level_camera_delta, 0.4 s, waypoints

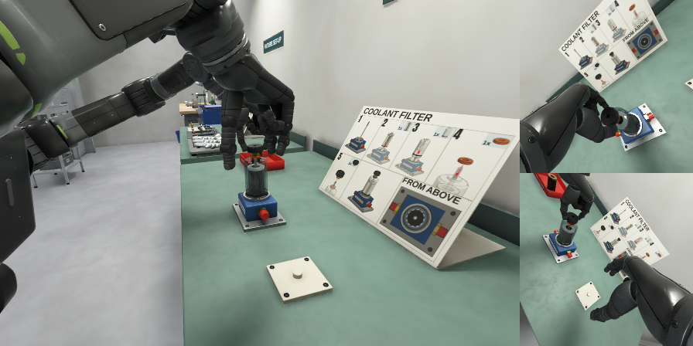R -10 94 377, 0 100 0, 68 0 73, 83, tips 15 -3 125, 24 96 126, 6 96 125, -10 40 66, -21 39 60. L -16 138 629, 0 100 0, -96 0 -29, 22, tips 15 -21 125, 15 -72 126, 6 -44 70, -10 -41 63, -22 -41 57. Camera 1183, -1 32 95, 100 3 0

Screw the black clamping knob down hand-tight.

R500500500500500500501t500500500i500500500m500500500r500499499l501500500 L500500500500500500478t490481497i509517496m500500500r500500500l500500500
